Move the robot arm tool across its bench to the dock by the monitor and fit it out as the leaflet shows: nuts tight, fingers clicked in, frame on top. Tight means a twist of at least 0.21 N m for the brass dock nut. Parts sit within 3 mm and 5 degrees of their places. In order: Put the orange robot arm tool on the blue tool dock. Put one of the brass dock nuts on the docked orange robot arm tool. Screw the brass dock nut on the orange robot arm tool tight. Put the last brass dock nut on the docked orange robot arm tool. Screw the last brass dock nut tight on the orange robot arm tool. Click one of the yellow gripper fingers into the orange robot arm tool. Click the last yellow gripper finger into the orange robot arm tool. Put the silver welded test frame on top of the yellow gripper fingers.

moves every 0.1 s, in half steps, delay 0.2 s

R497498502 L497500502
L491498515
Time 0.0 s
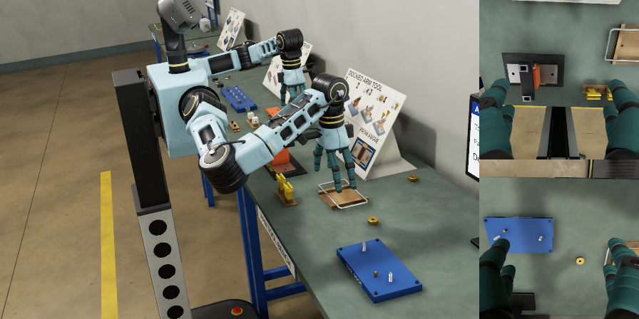C524 R545651545500600500474500596112t519434631i519566631m481566631r481434631e479628523 L533646668500600500526500403112t519566631i519434631m481434631r481566631e498614732

L482494535e481486533
L470490572e458462565
L457488608e426442597
R497498502 L444484640e399444614
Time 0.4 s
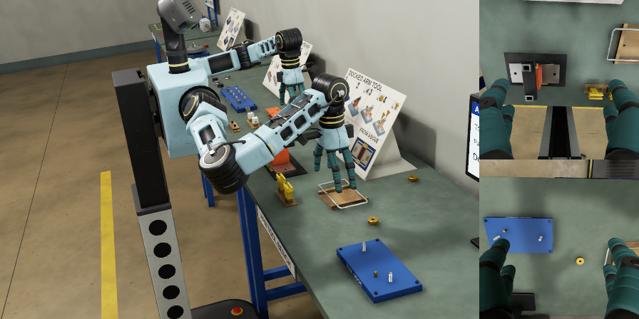C524 R545651545500600500474500597112t519434631i519566631m481566631r481434631e479628523 L532645672500600500526500403112t519566631i519434631m481434631r481566631e495612736

L435478658e381456614
L427476665e367480608
L423474665e360500596
L422476668e356510580
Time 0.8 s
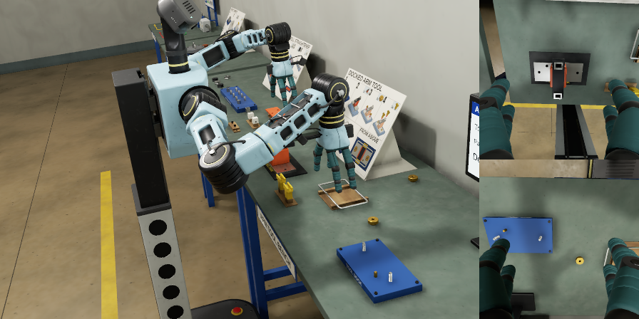C524 R545651545500600500474500597112t519434631i519566631m481566631r481434631e479628523 L522642699501600500526500403112t519566631i519434631m481434631r481566631e478605756

L423478670
L428482669
L429484664
L439486643
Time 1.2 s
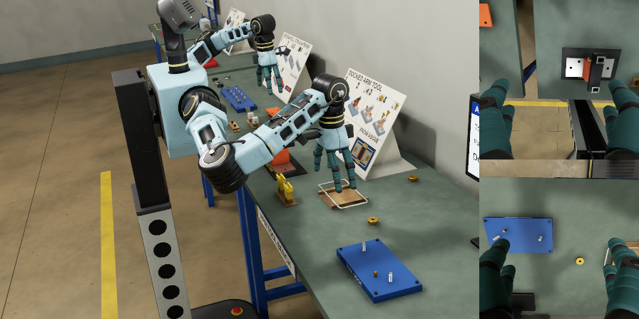C524 R545651545500600500474500597112t519434631i519566631m481566631r481434631e479628523 L513639723501600499526499403112t519566631i519434631m481434631r481566631e455608768

L452486614
L467490575
L481492541
hold
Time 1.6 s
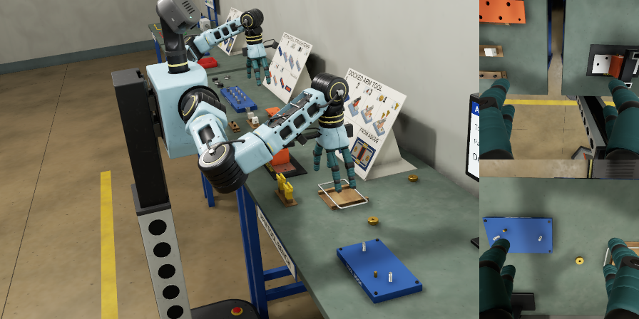C524 R545651545500600500474500597112t519434631i519566631m481566631r481434631e479628523 L505637744500600499526499403112t519566631i519434631m481434631r481566631e440611772

L496498505
hold
hold
hold
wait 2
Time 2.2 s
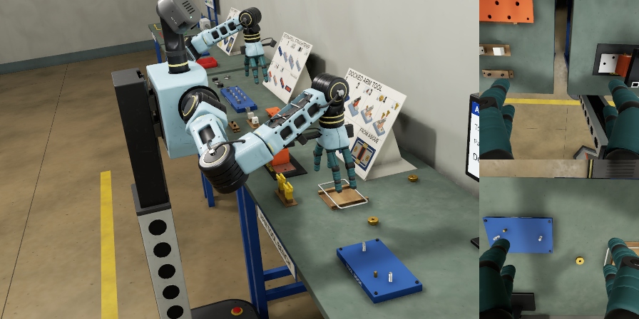C524 R545651545500600500474500597112t519434631i519566631m481566631r481434631e479628523 L505637745499600500526500403112t519566631i519434631m481434631r481566631e439611772

L496498500
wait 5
R505502504501500497500
R514506510500498493500
R526512519501496487500
R537516528503494482500
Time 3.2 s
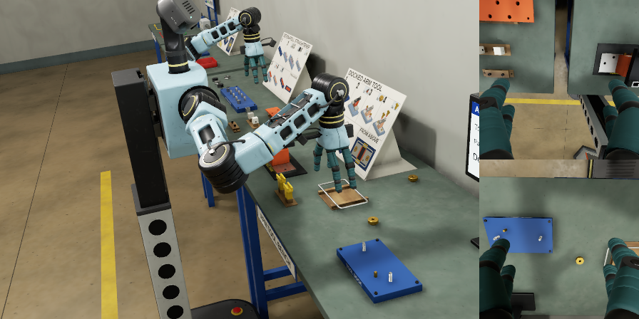C524 R546651545501600500474500597112t519434631i519566631m481566631r481434631e479628523 L504636745499600500526500403112t519566631i519434631m481434631r481566631e439611772

R551522539505492475500
R563526550507490470500
R572528561508486464500
R581530572512484459500
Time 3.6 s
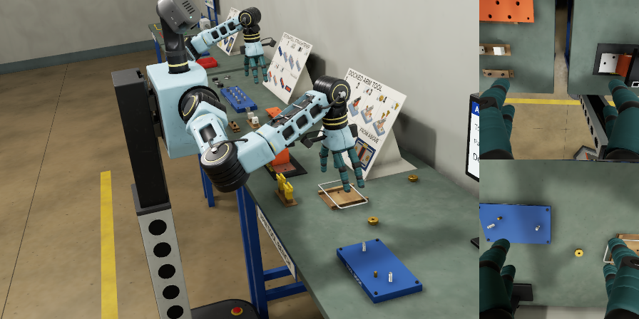C524 R554655551512599502470502595112t519434631i519566631m481566631r481434631e480627523 L504637745499600500526500403112t519566631i519434631m481434631r481566631e439611772

R584528584513480454500e515502505
R586526594517476449500
R583522608519472445500
R576518620523468440500
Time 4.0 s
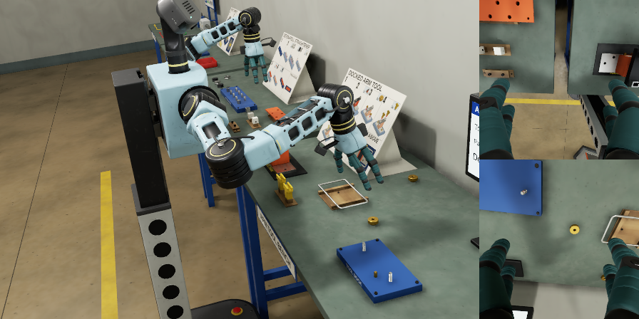C524 R567659561531595508463504593112t519434631i519566631m481566631r481434631e484626523 L504636745500600500526500403112t519566631i519434631m481434631r481566631e439611772

R565512632527462438500e516500506
R550504641531458437500e515496505
R529496650536452437500e516496506
R504488652543450437500e513494506
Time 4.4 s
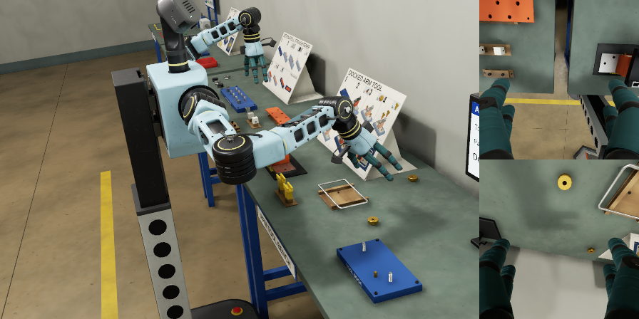C524 R581662580555580524449509586112t519434631i519566631m481566631r481434631e487624524 L504637745499600500526500403112t519566631i519434631m481434631r481566631e439611772

R485472645552452436500e504504502
R479446623570460434500e494534502
R469418600588466434500e483568504 L497500499
R462410581599466444500e481604515
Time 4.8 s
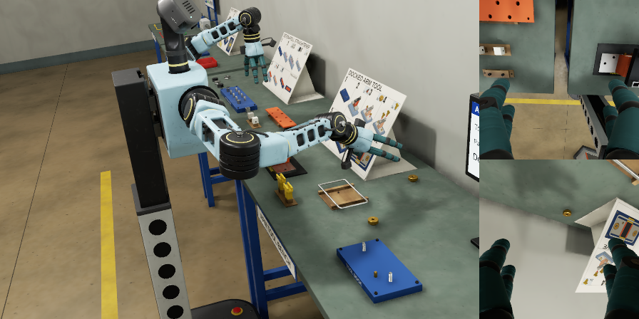C524 R584658606569543558431513572112t519434631i519566631m481566631r481434631e488623525 L504637745499600500526500403112t519566631i519434631m481434631r481566631e439611772

R461424570592468458500e487626532
R453428587578458462500e507640555
R432418624562444456500e534636580
R401402665549428443500e565620601
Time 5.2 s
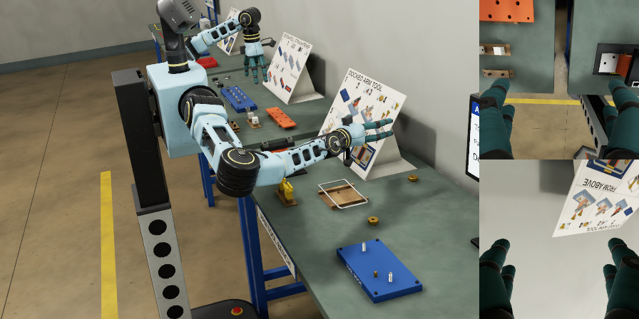C524 R579644618562490577422501563112t519434631i519566631m481566631r481434631e486641528 L504637745500600500526500403112t519566631i519434631m481434631r481566631e439611772

R363400694535412432500e591592620
R326410706520400428500e608564633
R292432706502394425500e618532643
R272460693484392420500e621500648
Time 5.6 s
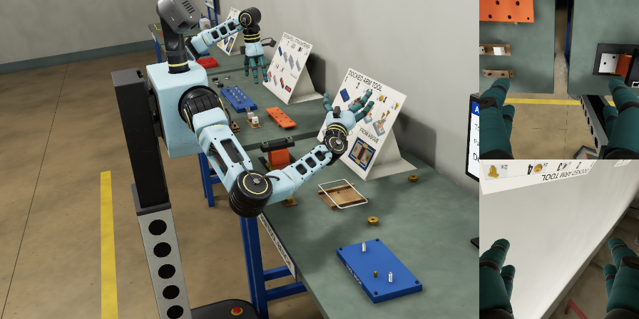C524 R565630643525459588407515534112t519434631i519566631m481566631r481434631e498659545 L504637745499600500526500403112t519566631i519434631m481434631r481566631e439611772

R264494672468394413500e619470649
R271532644454398409500e612444649
R291568612440408403500e601422647
R327594582433422398500e585404638
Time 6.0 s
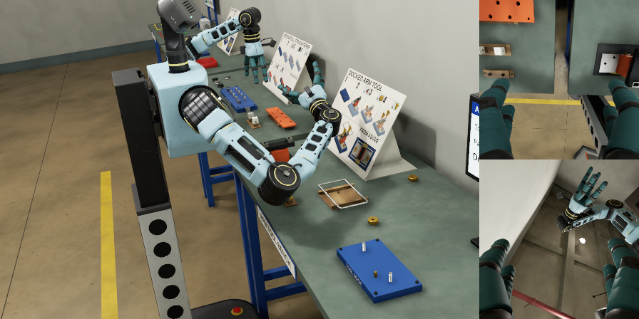C524 R525625678449475582424558471112t519434631i519566631m481566631r481434631e517658568 L504637745499600500526500403112t519566631i519434631m481434631r481566631e439611772

R371612554428436394500e568392630
R418618531427450393500e553384620
R461616513428462391500e536384612
R501602502434474393500e521388600
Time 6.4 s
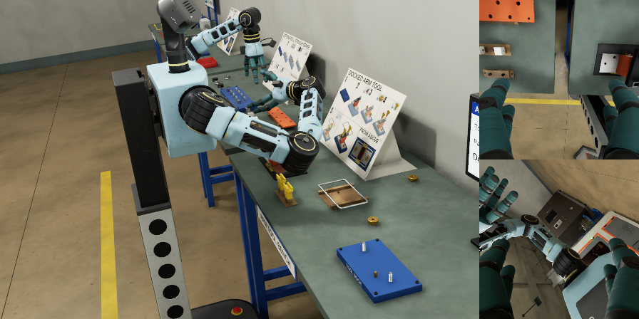C524 R502640690424530557473566430112t519434631i519566631m481566631r481434631e529643589 L504637746499600500526500403112t519566631i519434631m481434631r481566631e439611772

R529582493440484398500
R548562490449492405500
R559542488457498414500
R562524489465500423500
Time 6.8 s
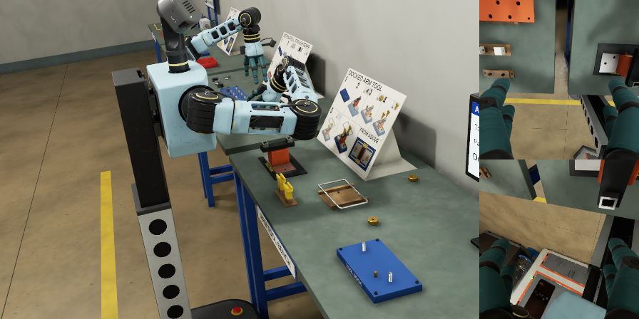C524 R503659690455587521518532407112t519434631i519566631m481566631r481434631e533626603 L504637746499600500526500403112t519566631i519434631m481434631r481566631e439611772

R557512490472502435500
R547502492481502448500
R533498493486502464500
R518498495493502478500
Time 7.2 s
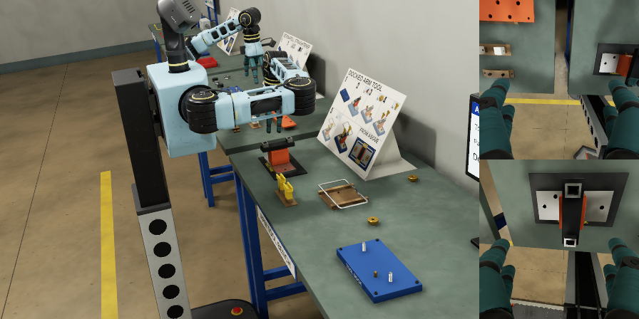C524 R512663688487599504525508403112t519434631i519566631m481566631r481434631e531615610 L504637746499600500526500403112t519566631i519434631m481434631r481566631e439611772

hold
hold
hold
R498498497
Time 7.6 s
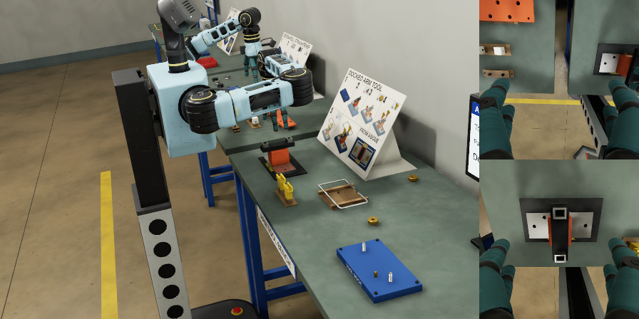C524 R516663688500600500524500403112t519434631i519566631m481566631r481434631e531612612 L504637745499600500526500403112t519566631i519434631m481434631r481566631e439611772

hold
hold
R497498495
hold
R497498495
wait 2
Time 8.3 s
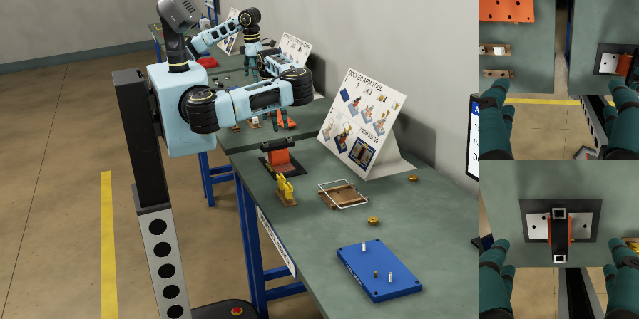C524 R515663687500600500524500403112t519434631i519566631m481566631r481434631e531612612 L504637745500600500526500403112t519566631i519434631m481434631r481566631e439611772

R498520494t500510500i500491500m500491500r500510500
R497546492t500512500i500488500m500488500r500512500
R496580490500498500500t500511500i500489500m500489500r500512500
R497600492t500511499i500489499m500489499r500511499
R498612494t500511500i500489500m500489500r500511500
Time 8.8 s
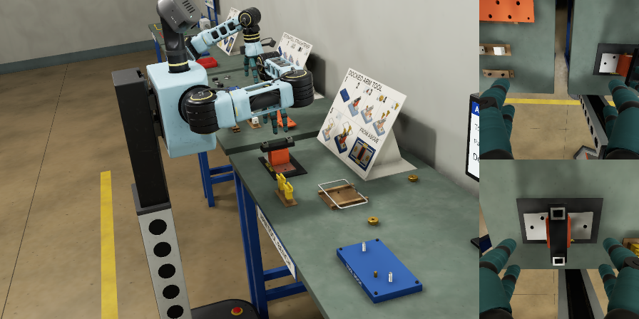C524 R515669687500600500524500403095t519445631i519556632m481556632r481444631e531615611 L504637746500600500526500403112t519566631i519434631m481434631r481566631e439611772

R501610497t500511500i500489500m500489500r500511500
R501592497t500504500i500495500m500495500r500506500
R498570497t500513499i500480499m500480499r500520499
R498542497t500503500i500495500m500496500r500505500
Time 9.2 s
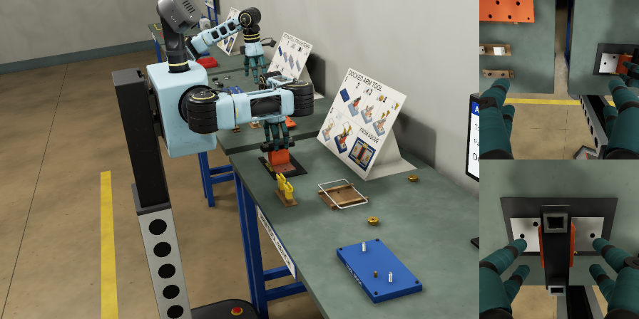C524 R515686687499600499525500403073t519456631i519545631m481545631r481455631e531623612 L504637746500600500526500403112t519566631i519434631m481434631r481566631e439611772

Rt500515499i500479498m500479498r500521498
Rt500496500i500505500m500505500r500494500
Rr500493500
Rt500491500i500511500r500490500
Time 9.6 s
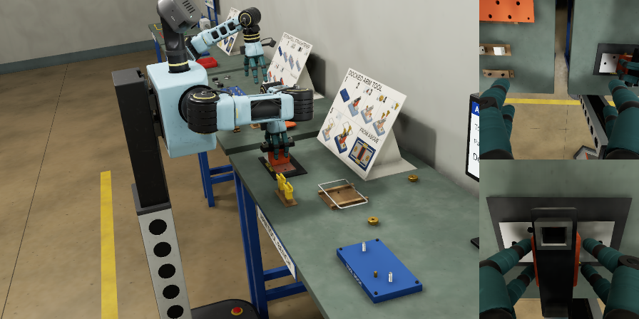C524 R515691687500600500525500403049t519466631i519531631m481531631r481466631e530625612 L504637746500600500526500403112t519566631i519434631m481434631r481566631e439611772

Rt500496500r500494500
Rt500505500i500495500m500495500r500504500
Rt500505500i500495500m500495500r500505500
Rt500505500
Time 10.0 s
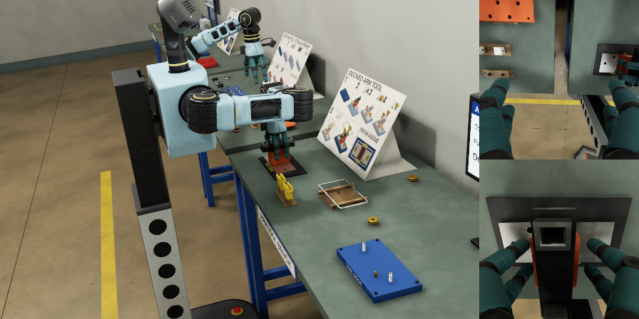C524 R515692686500600500525500403066t519459631i519541631m481540631r481458631e530625612 L504637745499600500526500403112t519566631i519434631m481434631r481566631e439611772

Rt500505500i500495500m500495500r500505500
Rt500505500i500495500m500495500r500505500
Rt500505500i500495500m500495500r500505500
Rt500499500i500495500m500495500r500505500
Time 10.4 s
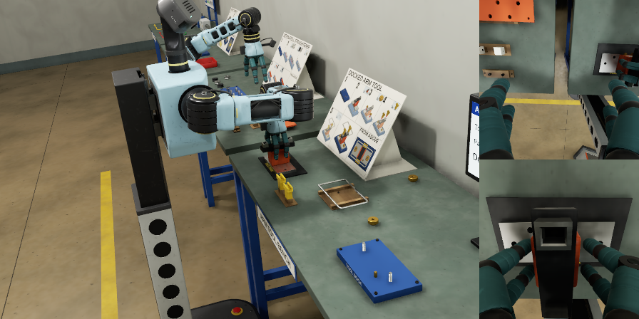C524 R515692686500600500525500403053t519465631i519534631m481534631r481464631e530625612 L504637746500600500526500403112t519566631i519434631m481434631r481566631e439611772

Rt500499500i500495500m500495500r500500499
Ri500495500m500495500r500499500
Ri500495500m500494500
Rt500501500i500498500m500498500r500502500
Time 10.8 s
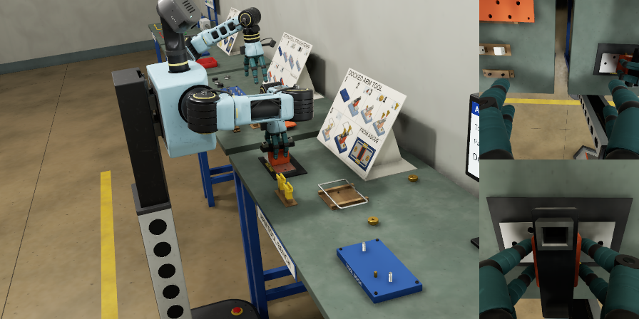C524 R515692686500600500525500403049t519465631i519529631m481529631r481465631e530625612 L504637746500600500526500403112t519566631i519434631m481434631r481566631e439611772

Rt500512498i500484495m500484495r500519496
Rt500523494i500470488m500469487r500535489
Rt500530490i500460480m500460479r500544482
R499494498t500528491m500460480
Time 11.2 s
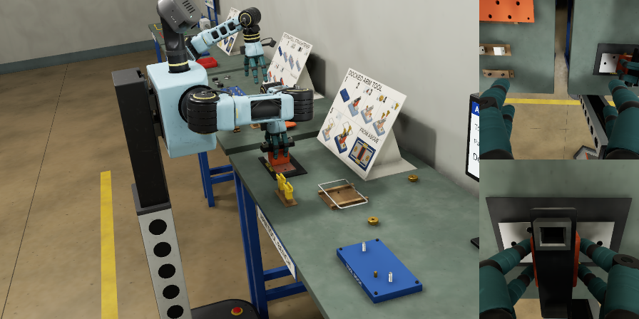C524 R515692686500600500525500403044t519466631i519527631m481527631r481466631e530625612 L504637746500600500526500403112t519566631i519434631m481434631r481566631e439611772

R498474497500502500500r500542483
R497446495502506499500
R500404478502520499500t500527492
R505368456502538499500
R522370415500554500500e526454417
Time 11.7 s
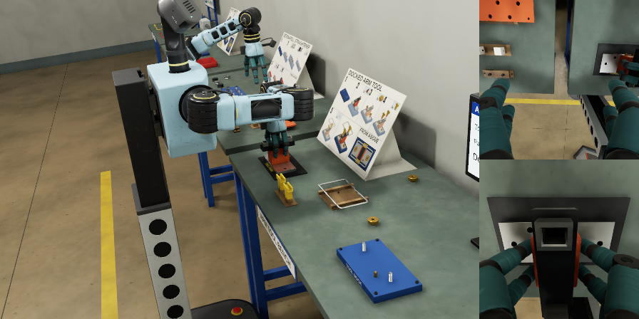C524 R515686686500600500522500402043t519467630i519527631m481527631r481467631e531623611 L505637746499600500526500403112t519566631i519434631m481434631r481566631e439611772

R539394378500566500500e526468381
R551432349498576501500e520482352
R557460333498582501500e507486332
R553478326498586501500e490492324
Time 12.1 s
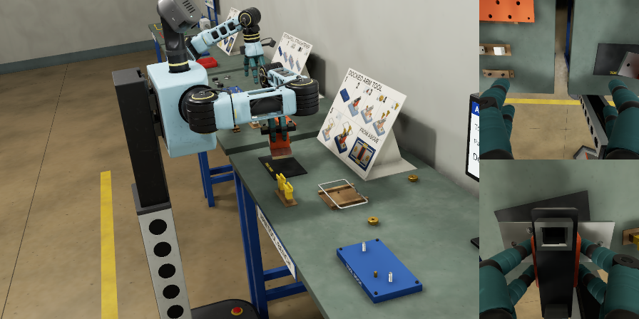C524 R520669670500600501489501401043t519467630i519527631m481527631r481467631e534617594 L504637746500600500526500403112t519566631i519434631m481434631r481566631e439610772

R547486325498590501500e470496327
R546488326498594501500e451498327
R546488326498598501500e432500330
R551490327498600501500e415498341
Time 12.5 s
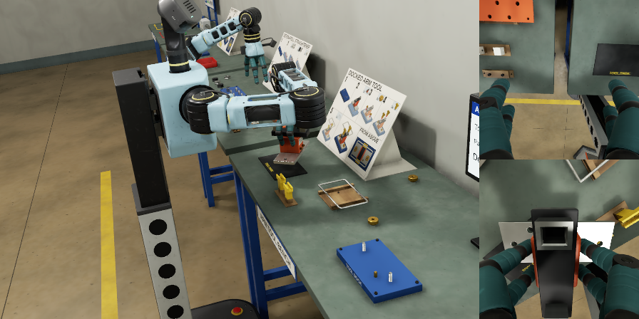C524 R527667646500600501449501414043t519467630i519527631m481527631r481467631e530616565 L505637745499600500526500403112t519566631i519434631m481434631r481566631e438611772

R555494325497602499500e402502354
R556494327496602500500e393498374
R554492328496604500500
R552496329498604501500
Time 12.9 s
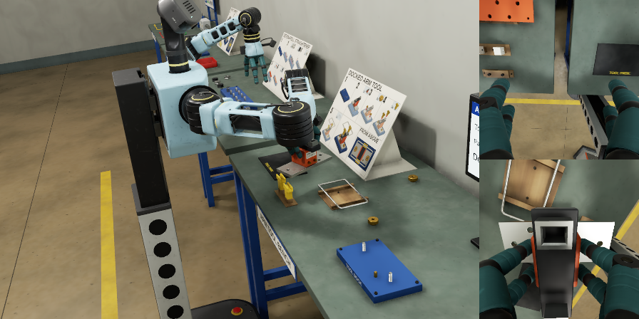C524 R536666615500600501409501459043t519467630i519527631m481526631r481467631e514616541 L505637745499600500526500403112t519566631i519434631m481434631r481566631e438611772

R553498331498604501500
R552500329497602499500
R552496329497600499500
R554494328497598499500
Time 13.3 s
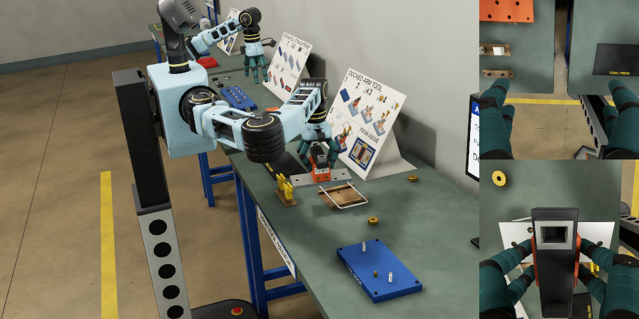C524 R544667591500600501400500508043t519467630i519527631m481526631r481467631e496616528 L504637745499600500526500403112t519566631i519434631m481434631r481566631e439611772

R553492326497596499500
R552494325497592499500
R551496323497590499500
R551498323497584499500
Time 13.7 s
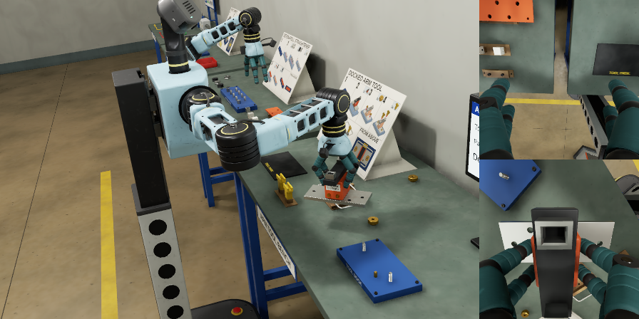C524 R552667564500600501419499558043t519467630i519527631m481526631r481467631e485616523 L505637745499600500526500403112t519566631i519434631m481434631r481566631e439611772

R552504325497580499500
R550522337496572498500
R546544357496562498500
R530558402496544498500
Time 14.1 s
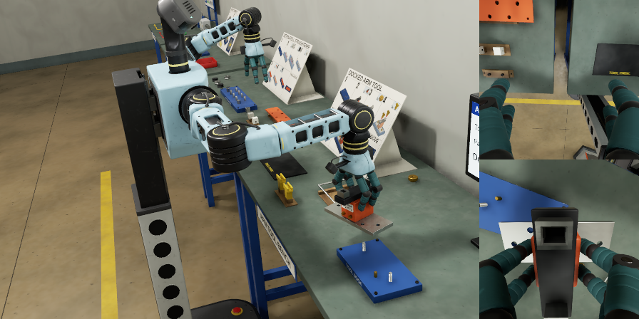C524 R561669532499600501458498591043t519467630i519527631m481526631r481467631e484616523 L505637745500600500526500403112t519566631i519434631m481434631r481566631e439611772

R514560444496526498500
R500540478
R496518493
hold
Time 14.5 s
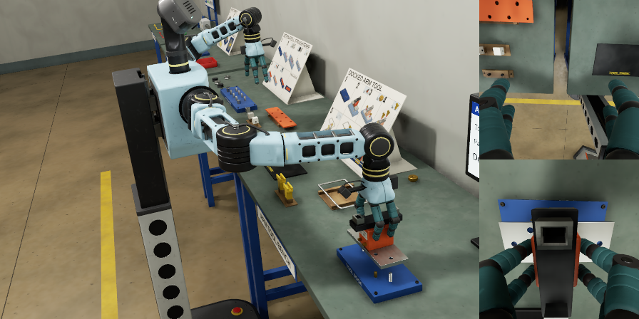C524 R565678519499600501475499597043t519467630i519527631m481526631r481467631e488617524 L505637745499600500526501403112t519566631i519434631m481434631r481566631e439611772

hold
hold
hold
hold
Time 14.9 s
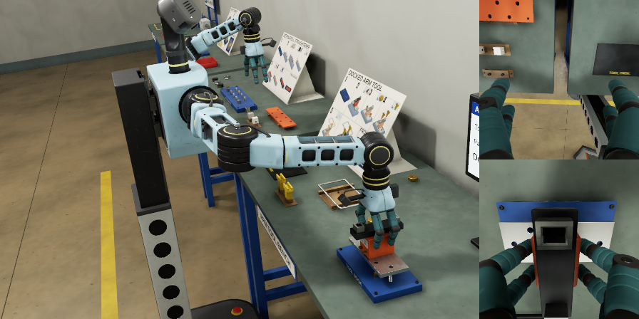C524 R565681518500600500476500597043t519467630i519527631m481526631r481467631e488617524 L505637745499600500526500403112t519566631i519434631m481434631r481566631e439611772

hold
R495488508
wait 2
R496490505
hold
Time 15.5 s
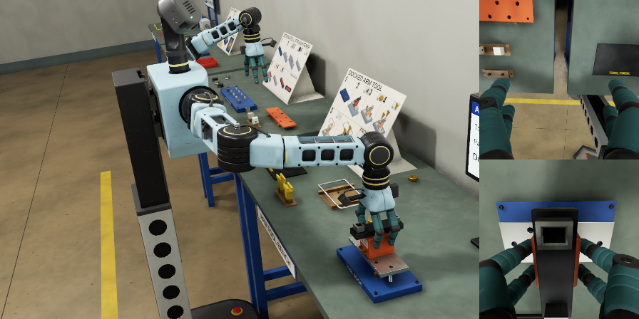C524 R565680519500600500476500597043t519467630i519527631m481526631r481467631e488617524 L505637745499600500526500403112t519566631i519434631m481434631r481566631e439611772

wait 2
R494492499501502502500
R495494496
R495494496
hold
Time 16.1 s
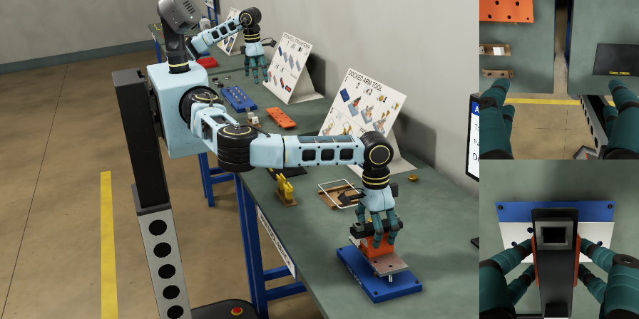C524 R565680518499600501477499597043t519467630i519527631m481526631r481467631e488617524 L505637745499600500526500403112t519566631i519434631m481434631r481566631e439611772

R496492500
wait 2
R495492503500498500500
R494492502500496500500
R494496502
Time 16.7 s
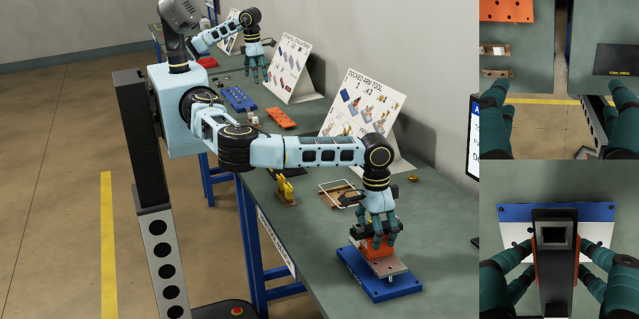C524 R564681518499600501477499597043t519467630i519527631m481526631r481467631e488617524 L505637745499600500526500403112t519566631i519434631m481434631r481566631e439611772

R494500502
R496504500
R496504500
R496506500
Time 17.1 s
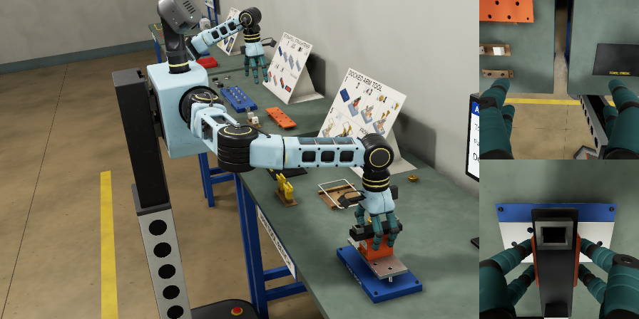C524 R564682518499600501475499597043t519467630i519527631m481526631r481467631e488617524 L505637745499600500526500403112t519566631i519434631m481434631r481566631e439611772

R495506503
R495506503
R495504503
R496504500
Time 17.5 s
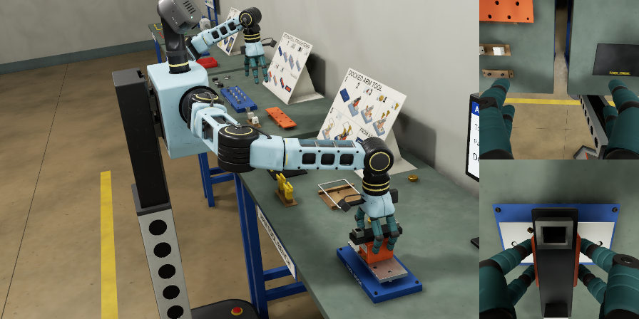C524 R564684518499600501475499597043t519467630i519527631m481526631r481467631e488618524 L505637745499600500526500403112t519566631i519434631m481434631r481566631e439611772

R496506500
R496506500
R497506502
R497506502
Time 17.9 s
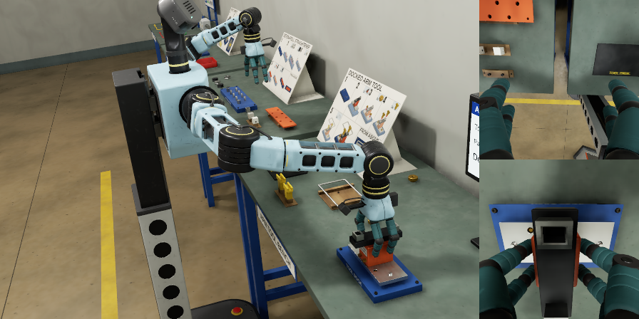C524 R564686518499600501475499597043t519467630i519527631m481526631r481467631e488618524 L505637745499600500526500403112t519566631i519434631m481434631r481566631e439611772

hold
R495498503
hold
hold
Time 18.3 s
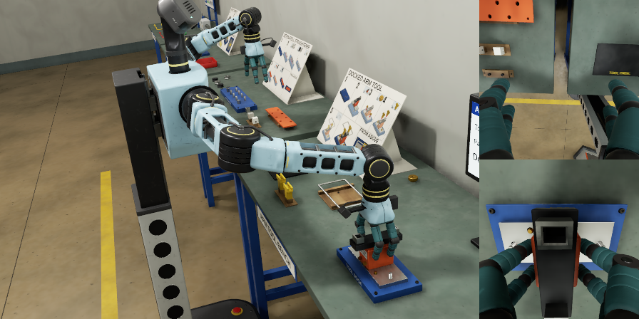C524 R564688518500600501475499597043t519467630i519527631m481526631r481467631e489618524 L504637745499600500526500403112t519566631i519434631m481434631r481566631e439611772

hold
R495496503t500522495i500467486m500467486r500535488
R495500503t500508499i500487497m500486497r500514498
Rt500499500i500501500m500501500r500499500
R495498503t500497500i500503500m500503500r500497500
Rt500496500i500505500m500505500r500496500
R496492500t500491501i500515500m500516500r500491500
R496474500t500490501i500513500m500514500r500490500
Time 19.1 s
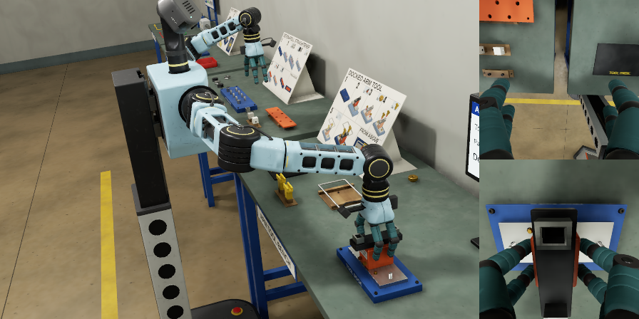C524 R564688518499600501475499597050t519464630i519529631m481529631r481463631e488618524 L504637745499600500526500403112t519566631i519434631m481434631r481566631e439611772

R498452501t500495500i500510500m500510500r500495500
R499424503500498500500t500501500i500504500r500499500
R502406511500494500500t500503500r500502500
R515406545500472500500r500502500
